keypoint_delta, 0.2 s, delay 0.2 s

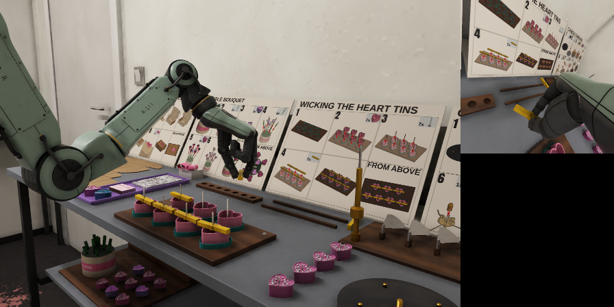R 23 222 933, 7 100 -1, 99 -7 -14, 0, tips 20 44 148, 22 70 150, 8 54 76, -13 52 67. Base. Camera 329, 0 19 98, 100 0 0

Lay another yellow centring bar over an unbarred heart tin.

R476498476498499499498500511t501508498i501491497m500500500r500500500 B500500500
